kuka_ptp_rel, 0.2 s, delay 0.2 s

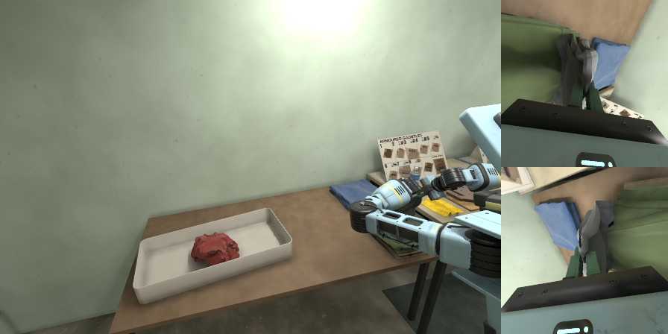R joints 99 33 -86 105 45 -70 -15, 590 -89 197, 64 16 -75, -76 0 -65, 8. L joints 97 30 -83 104 42 -78 -15, 589 86 197, 65 -8 -76, 76 0 65, 8. Torso joints 464. Base. Camera -324 894 906, 91 -14 -40, -19 -98 -9

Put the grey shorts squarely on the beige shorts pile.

R: PTP_REL {A1 -1.66, A2 0.75, A3 -0.86, A4 2.94, A5 -4.18, A6 -0.64, A7 2.65}
R: GRIP(4.5)
L: PTP_REL {A1 -1.62, A2 0.76, A3 -1.09, A4 3.11, A5 -3.90, A6 -0.77, A7 2.62}
L: GRIP(4.1)
